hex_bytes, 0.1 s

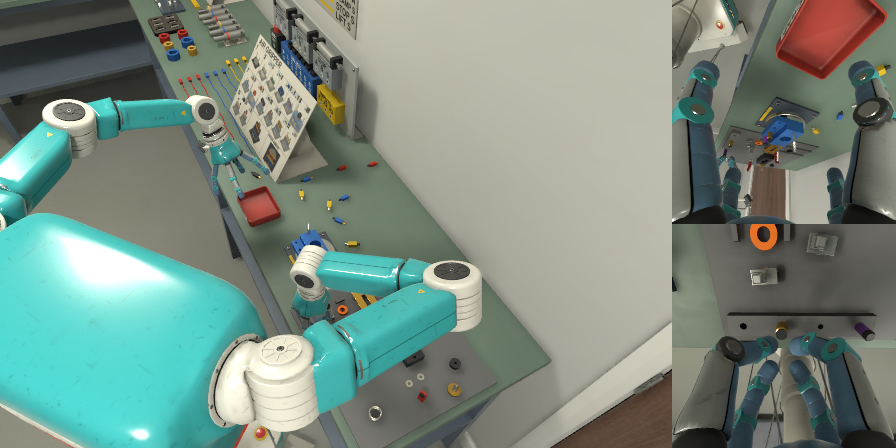R -26 977 511, 0 100 0, -30 0 -95, 19, tips 0 -16 123, 16 0 123, 0 16 124, -16 0 123. L -228 889 868, 37 90 -25, -14 32 94, 126, tips 0 73 123, 73 0 123, 0 -73 123, -73 0 123. Base. Camera 1057, 2 77 63, 100 -3 0

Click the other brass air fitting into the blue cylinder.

8027FD812800800800D608007ED80081E80080580081A8007E6800800800800800800800800000800800800800800800800800800800800800800800800
